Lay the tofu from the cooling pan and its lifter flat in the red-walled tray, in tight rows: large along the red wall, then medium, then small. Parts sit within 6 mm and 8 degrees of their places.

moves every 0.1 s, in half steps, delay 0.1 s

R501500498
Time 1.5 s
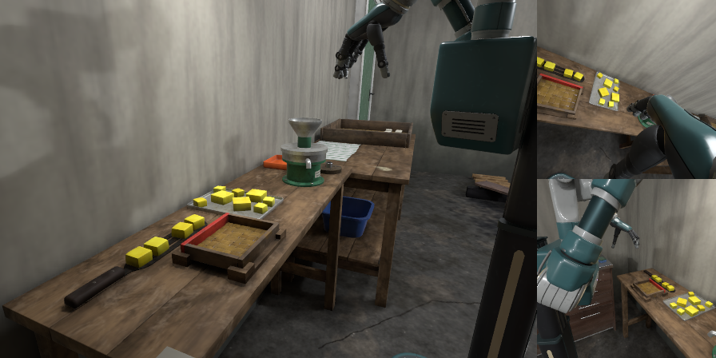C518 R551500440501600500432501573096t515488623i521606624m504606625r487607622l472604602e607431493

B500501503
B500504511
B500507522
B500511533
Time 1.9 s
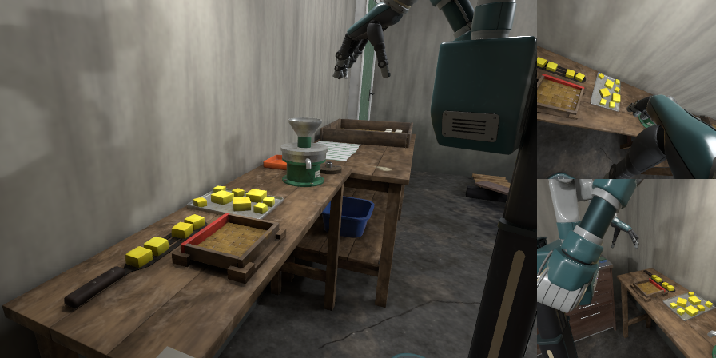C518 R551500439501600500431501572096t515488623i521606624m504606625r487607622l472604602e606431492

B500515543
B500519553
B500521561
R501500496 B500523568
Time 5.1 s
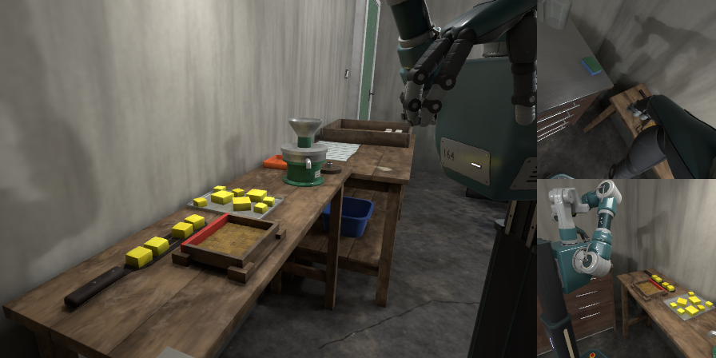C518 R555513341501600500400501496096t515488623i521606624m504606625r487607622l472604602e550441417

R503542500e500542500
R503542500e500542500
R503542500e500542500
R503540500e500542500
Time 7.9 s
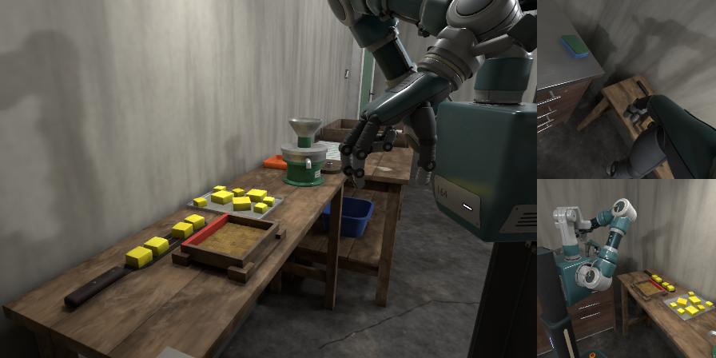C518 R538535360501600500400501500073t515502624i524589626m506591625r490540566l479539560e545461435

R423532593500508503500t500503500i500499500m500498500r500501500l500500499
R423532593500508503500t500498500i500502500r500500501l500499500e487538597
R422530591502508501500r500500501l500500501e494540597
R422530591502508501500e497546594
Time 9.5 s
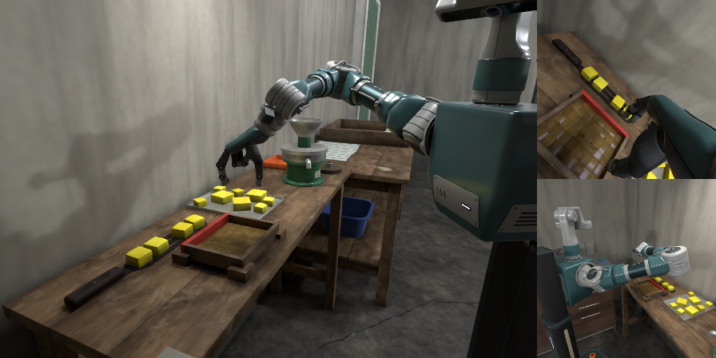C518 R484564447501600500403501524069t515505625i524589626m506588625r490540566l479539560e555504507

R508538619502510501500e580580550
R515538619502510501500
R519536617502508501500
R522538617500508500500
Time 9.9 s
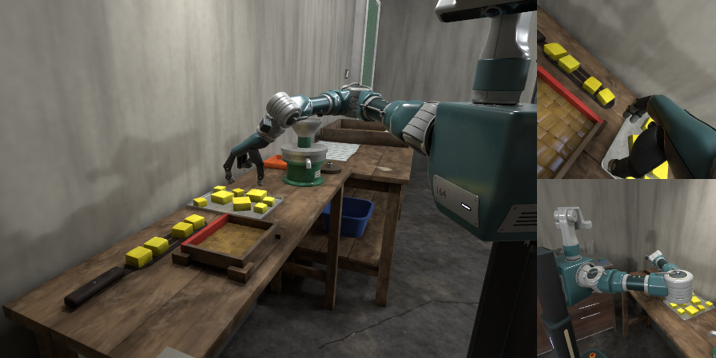C518 R485572472500600500405500530069t515505625i524589626m506588625r490540566l479539560e571520517

R521538618500508500500
R519538617502506501500
R519538617502506501500
R519536614502506501500
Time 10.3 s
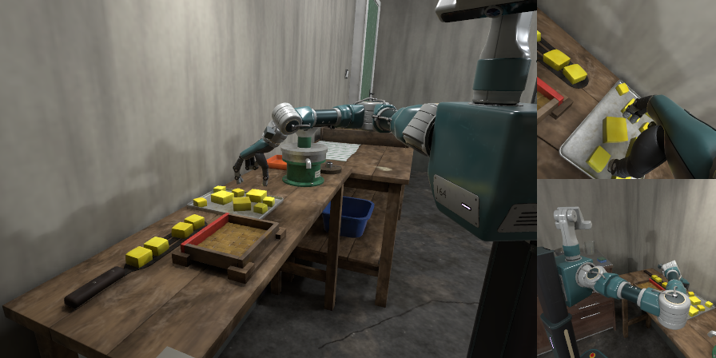C518 R489581498500600500406500535069t515505625i524589626m506588625r490540566l479539560e588532521

R518534609500506500500e541530498
R514526587
R511518560502504501500
R508508530
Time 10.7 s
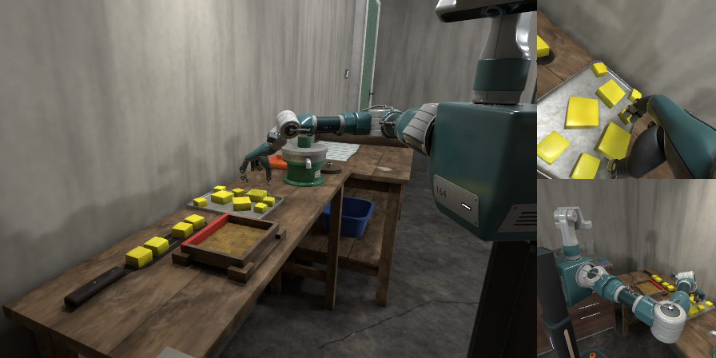C518 R492587519500600499407500538069t515505625i524589626m506588625r490540566l479539560e597538521

hold
hold
hold
hold
hold
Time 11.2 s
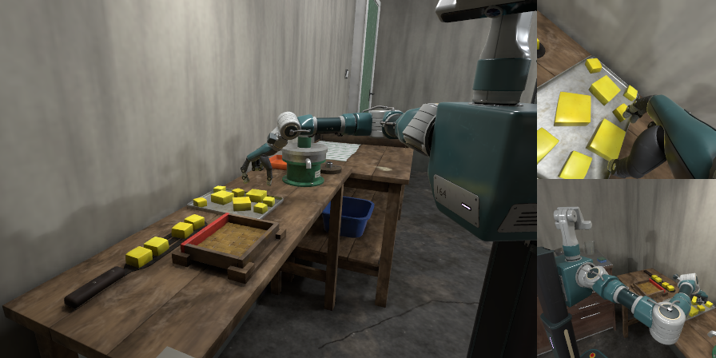C518 R492588521500600500408500539069t515505625i524589626m506588625r490540566l479539560e598538521

R502498497
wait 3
R499512494
R495526494
R492536494e489486502
R494538495499498502500e489484502
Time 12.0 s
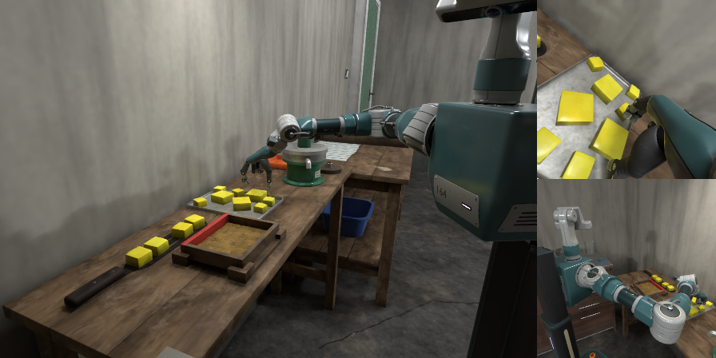C518 R492591521500600500408500539069t515505625i524589626m506588625r490540566l479539560e597538521

R498532496
R502520497502500501500
R502508497
hold
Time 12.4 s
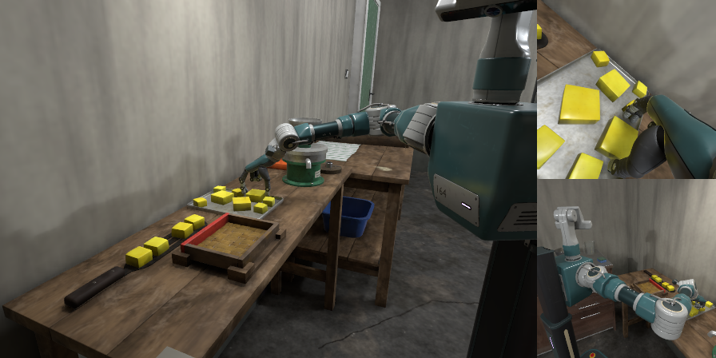C518 R491598520499600500408500538069t515505625i524589626m506588625r490540566l479539560e596535521

hold
Rt500502500i500498500m501497500
Rt500504500i500496500m501495500
Rt500504500i500496500m500495500
Rt500504500i500496500m500495500
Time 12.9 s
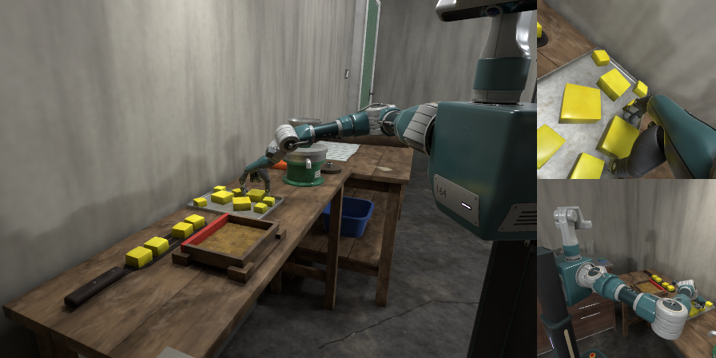C518 R491598520499600500408499538065t515506625i524587626m507586625r490540566l479539560e596535521

Rt500504500i500495500m500495500
Rm500495500
Rt500499500i500495500m500495500
Ri500495500m499500500
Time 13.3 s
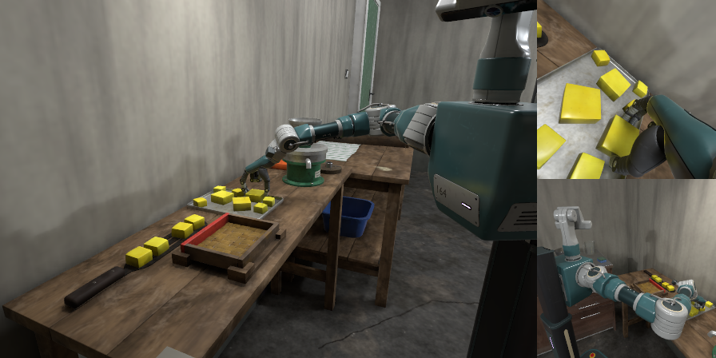C518 R491598520499600500408499538056t515510625i524581626m506581625r490540566l479539560e596535521

Ri500495500m500501500
Rt500502500i500499500m500499500
Rt500506500i500499500m500496500r500500498l500500499
Rr500500497l500500497
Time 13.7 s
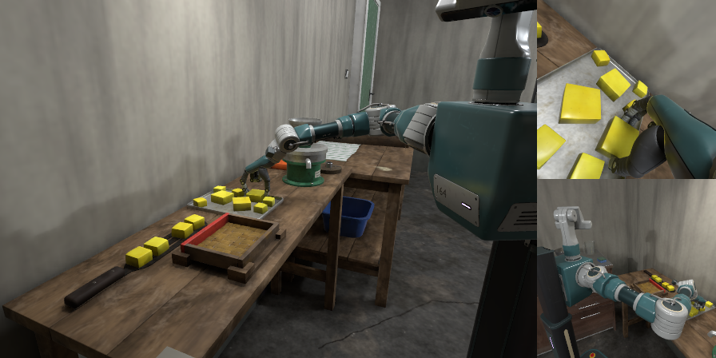C518 R491598520499600500408499538056t515507625i524578626m506580626r490540566l479539560e596535521

hold
R503496500i499498500m500497499r500500497l501500497
R503478500l501501498
R501454496r500501498
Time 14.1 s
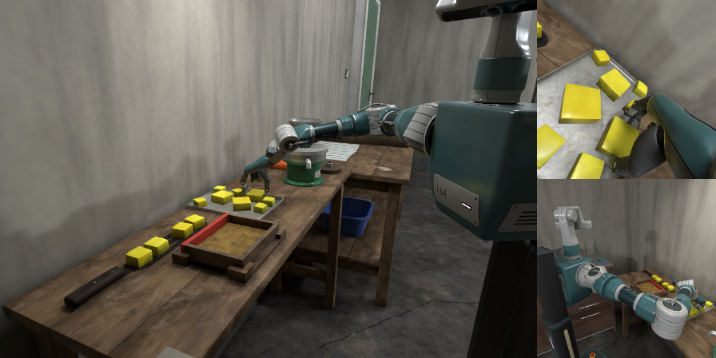C518 R491598520499600500408499538055t515508625i524579626m506578626r490540563l478539556e596535521

R495426479
R489414460
R479430426500502500500
R471458400
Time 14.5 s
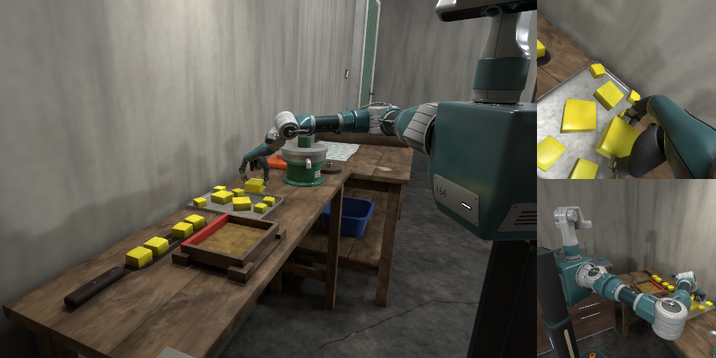C518 R490585516499600500408499538055t515508625i523578626m506578625r490541561l479540555e595535521

R464482385
R464494383500502500500
R464498383
R465498384e410458477
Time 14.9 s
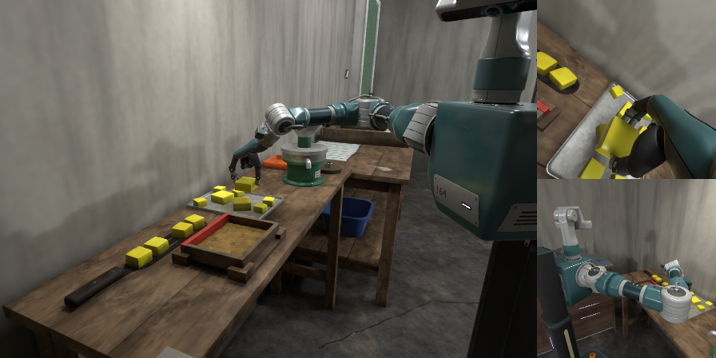C518 R482580494499600500408499540055t515508625i523578626m506578625r490541561l479540555e581528520

R465498384498502499500e406452469
R465494384
R467498382499502502500
R465498381
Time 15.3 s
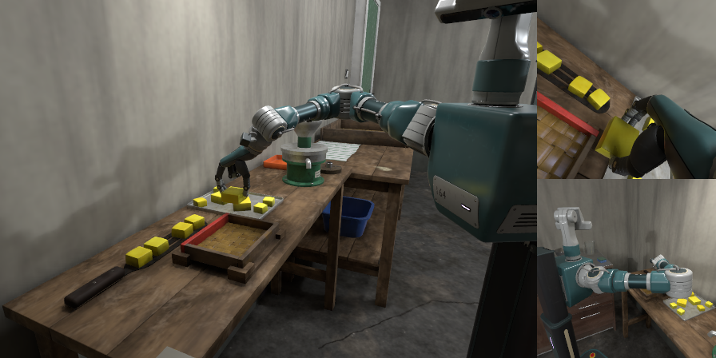C518 R475580470500600500409500541055t515508625i523578626m506578625r490541561l479540555e561519513

R465498384
R465498384500502500500
R468502388
R470508395e423488422
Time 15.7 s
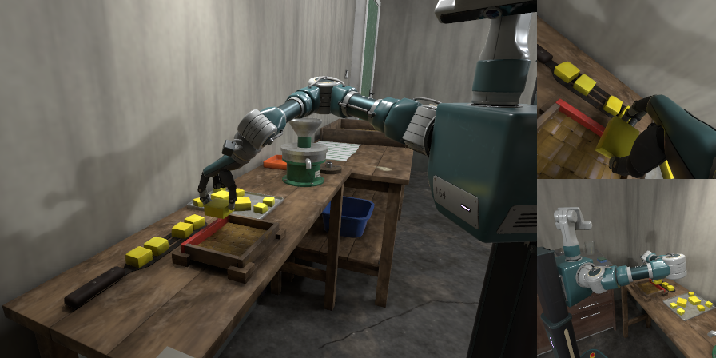C518 R467580446499600500409499542055t515508625i523578626m506578625r490541561l479540555e541514500

R479518420e444496440
R487522449499500502500
R496516478
R500504493
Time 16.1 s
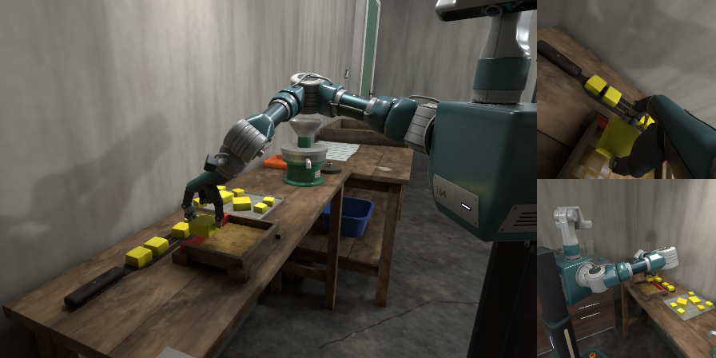C518 R462584428499600500410499543055t515508625i523578626m506578625r490541561l479540555e528513487

R501498498
R501498498500500500500
R502500497
R507508497
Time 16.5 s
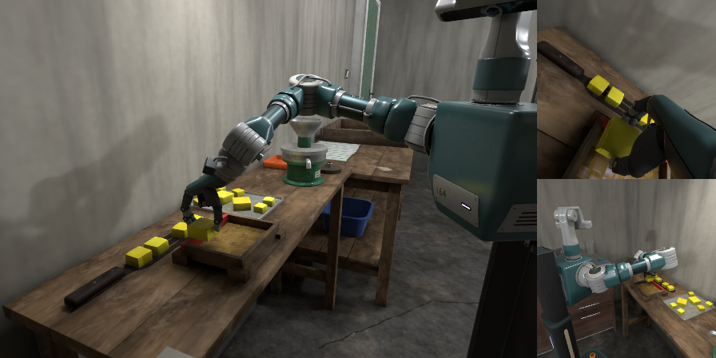C518 R462584428499600500410499543055t515508625i523578626m506578625r490541561l479540555e528513486

R510516497498500499500
R508518499
R506514499502500501500
R504512498505500506500
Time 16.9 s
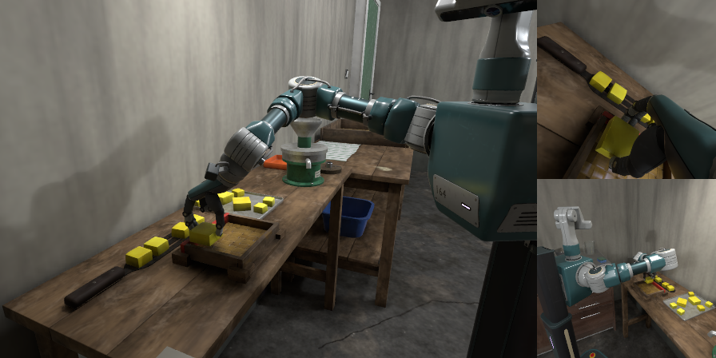C518 R463588427500600499410500543055t515508625i523578626m506578625r490541561l479540555e527515486

R506514495506500512500
R508514496507500515500
R508514496507500515500
R501512496
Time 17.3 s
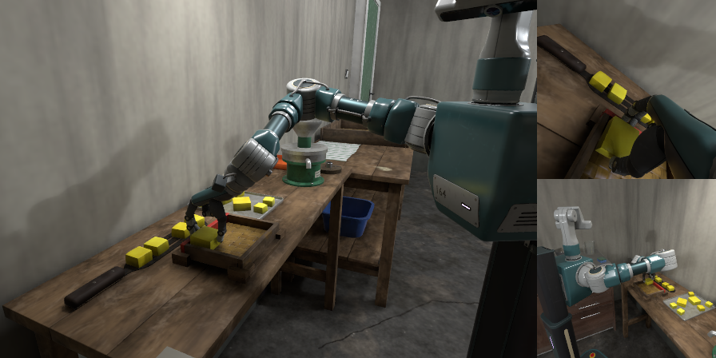C518 R464591427491600503410491542055t515508625i523578626m506578625r490541561l479540555e527516485

R496510495t499504500i501498500m500499500
Rt500501500i500499500
Rt500499500i500501500m500501500
R501500498t500499500i499502500m500502500
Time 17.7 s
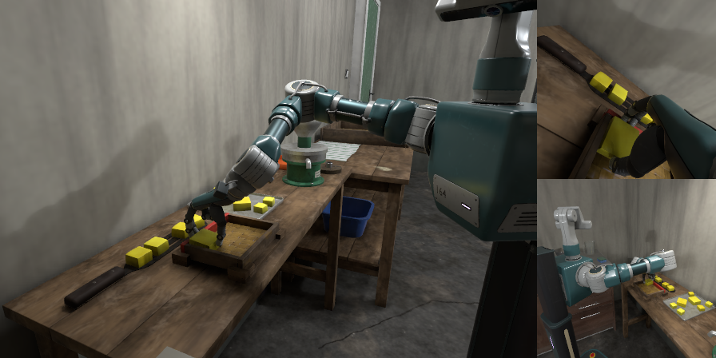C518 R463592427489599505410488542055t515508625i524578626m506578625r490541561l479540555e525517484

Rt500498500i500503500m500503500
Rt500498500i500503500m500503500
Rt500497500i500503500m500504500
Rt500499500
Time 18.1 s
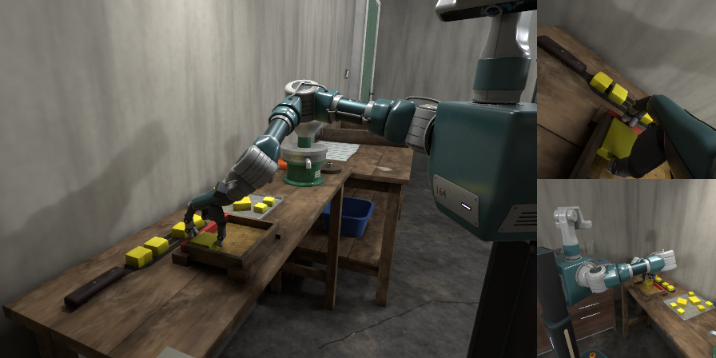C518 R463592427489599504410488542060t515505625i523581626m506581625r490541561l479540555e525517484

Rt500501500m500503500
Rt500503500
Rm500500501
Rm500499500
hold
R501496498
R501478498
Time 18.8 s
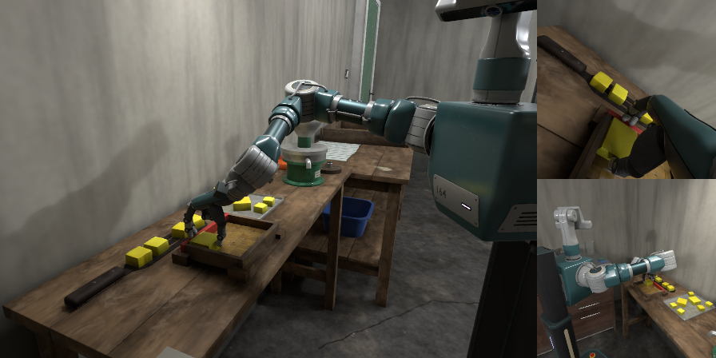C518 R463592427489599504410488542061t515507625i523583626m506583625r490541561l479540555e525518484

R503460500
R505462506
R508476520500502500500t500498500i500506500m500505500r500500502l500500502
R514490559500514500500m500506500l500499502
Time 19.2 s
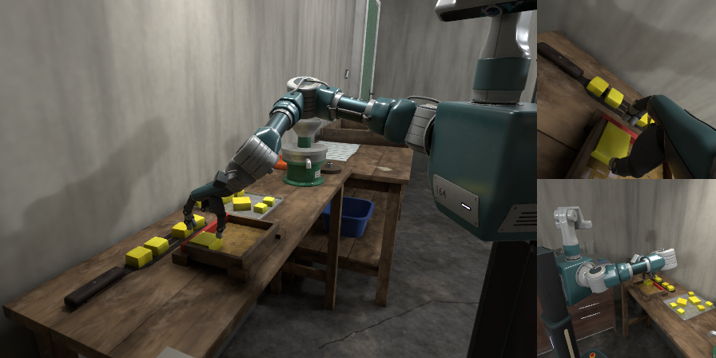C518 R463587427489599504410488542061t515507625i523583626m506583625r490541561l479540555e527515486

R522496600500530497500l500499503e546498553
R528498622496542495500r500500502e554504559
R530498625496550495500l500500502e551508552
R529500627496556495500r499500502e549506545
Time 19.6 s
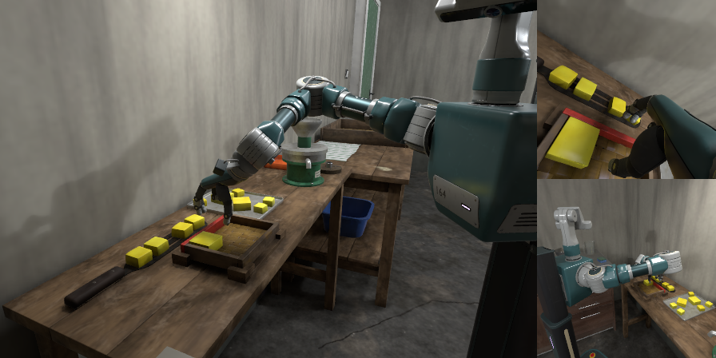C518 R467585446492600505420490559068t515505625i523589626m506589625r490541563l479539558e536515495

R529500627496558495500l500500501
R529498627495558496500r500499501
R529498627495558496500r500499501
R529502627495552496500
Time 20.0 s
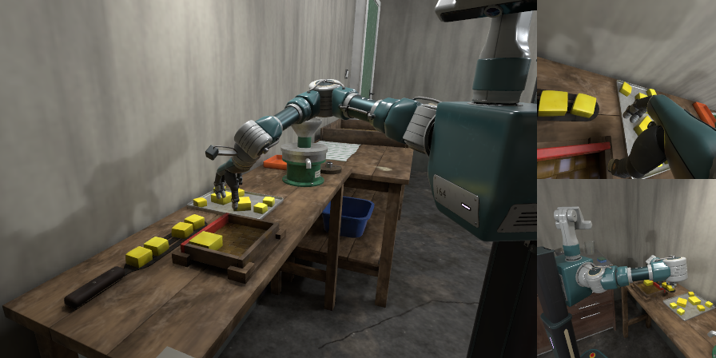C518 R473585473497600503450495586069t515505625i523589626m506589625r490541565l478539559e546517505

R528504619495544496500
R522512592497532498500
R516516561500520500500
R509510529
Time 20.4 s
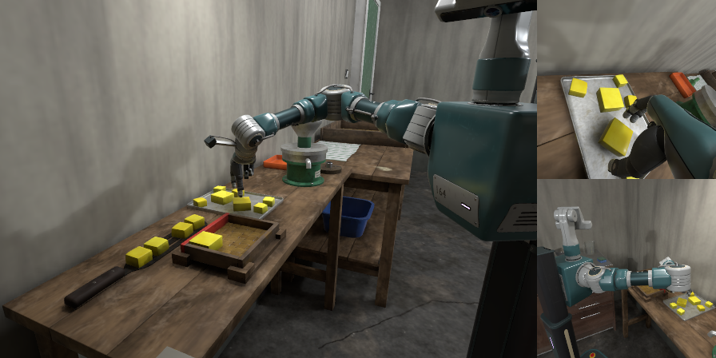C518 R478587498500600500480500598069t515505625i523589626m506589625r490540566l478539559e556521511

hold
R501498498500500500500
hold
hold
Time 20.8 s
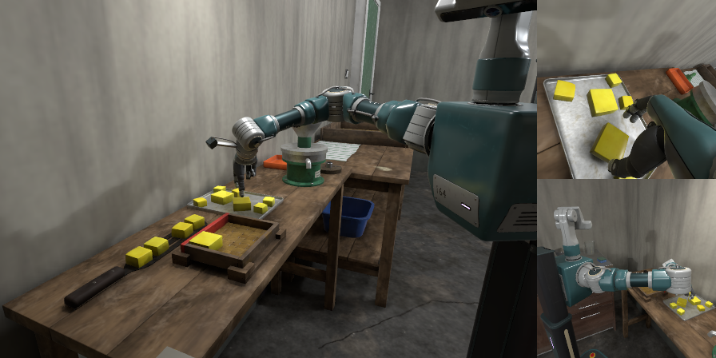C518 R479588501500600500484500599069t515505625i523589626m506589625r490540566l478539559e557521512

R506514499
R507528500
R507536500e494506498
R506536499e492506497
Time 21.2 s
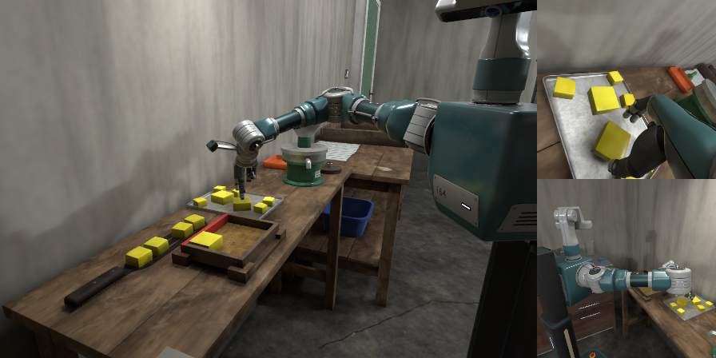C518 R479592502500600500484500599069t515505625i523589626m506589625r490540566l478539559e557522512

R504530498e492506497
R503520500
R501508498
hold
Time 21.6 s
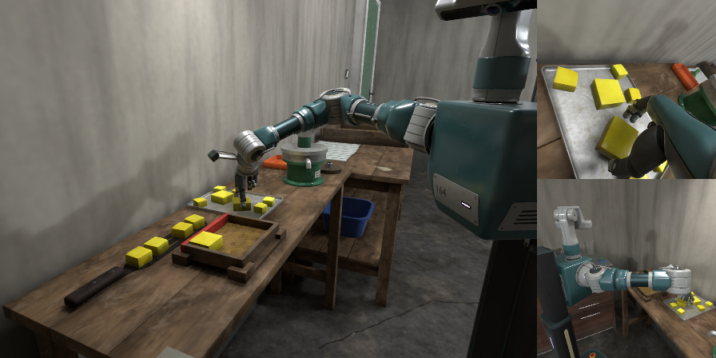C518 R480598502500600500484500599069t515505625i523589626m506589625r490540566l478539559e556523511

hold
Rt500502499m500497500
Rt500504499i500498499m500495500
Rt500505500m500495500
Rt500506500i501496499m500495500
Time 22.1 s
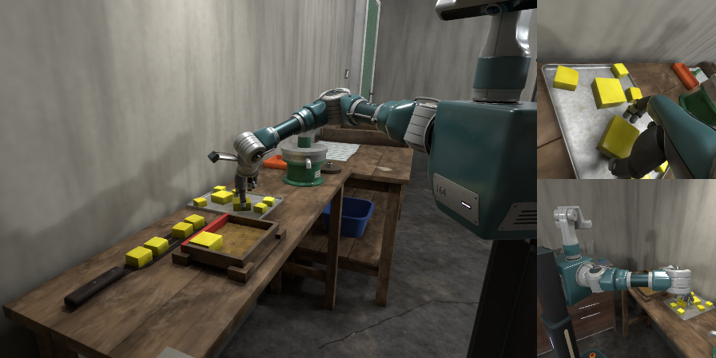C518 R480599502500600500484500599065t515507624i523588626m506586625r490540566l478539559e556523511

Rt500506500i501494500m500495500
Ri500494500m500495500
Rt500499500i500494500m501500500
Rt500501500i500499500m500499500
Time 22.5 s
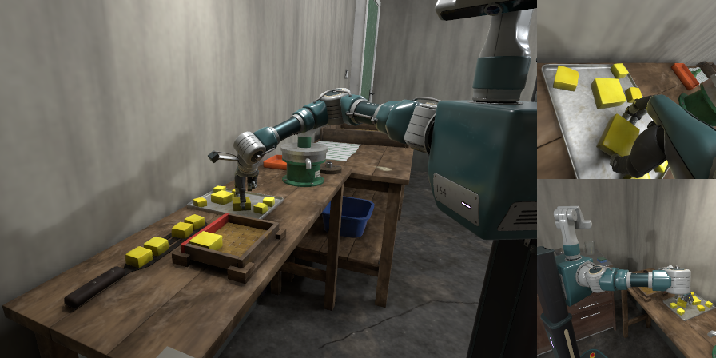C518 R480599502500600500484500599055t515512624i524582625m506582625r490540566l478539559e556523511

Rt500506500i500499500m500498499r500500498l501500499
Rr500500497l501500497
Rm500498500
R501498498r500500497l500500498
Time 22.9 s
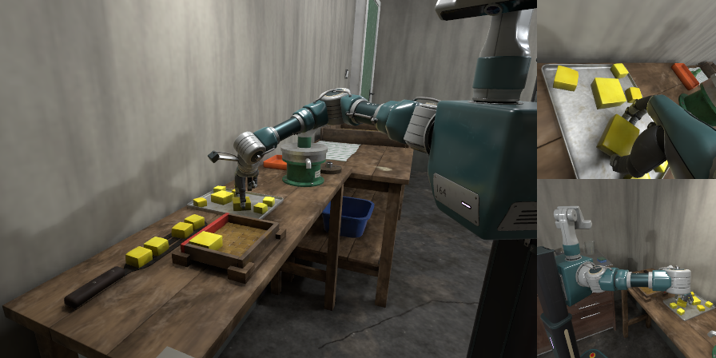C518 R480599502500600500484500599055t515512624i524582625m506582625r490540564l479539558e556523511

Rr500501498l500501498
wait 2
R501476498
R502450494500498500500
R499422477500486500500
